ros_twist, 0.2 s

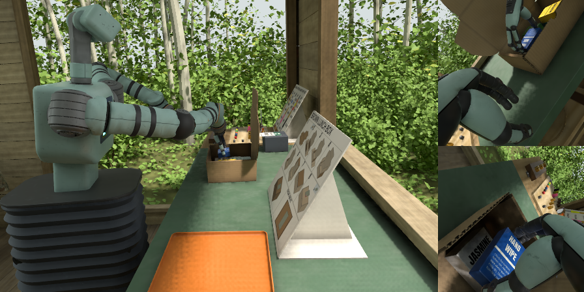R 497 246 70, 23 -2 -97, 9 100 0, 70, tips 13 1 105, 17 84 106, 3 83 105. L 331 439 112, 16 -7 -99, -89 42 -17, 32, tips 13 -17 105, 17 -62 106, 4 -62 105. Base. Camera 363 -1159 434, 8 97 -24, 99 -10 -6

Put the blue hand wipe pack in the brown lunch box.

right_twist: {linear: {x: -0.004, y: -0.019, z: -0.057}, angular: {x: 0.00, y: 0.00, z: 0.00}}
right_gripper: {position: 0.055}
right_thumb: {thumb_x: 0.000, thumb_y: 0.000, thumb_z: 0.000}
right_index: {index_x: 0.000, index_y: 0.000, index_z: 0.000}
right_middle: {middle_x: 0.000, middle_y: 0.000, middle_z: 0.000}
left_twist: {linear: {x: 0.000, y: 0.000, z: 0.000}, angular: {x: 0.00, y: 0.00, z: 0.00}}
left_gripper: {position: 0.032}
left_thumb: {thumb_x: 0.000, thumb_y: 0.000, thumb_z: 0.000}
left_index: {index_x: 0.000, index_y: 0.000, index_z: 0.000}
left_middle: {middle_x: 0.000, middle_y: 0.000, middle_z: 0.000}
cmd_vel: {linear: {x: 0.000, y: 0.000}, angular: {z: 0.00}}
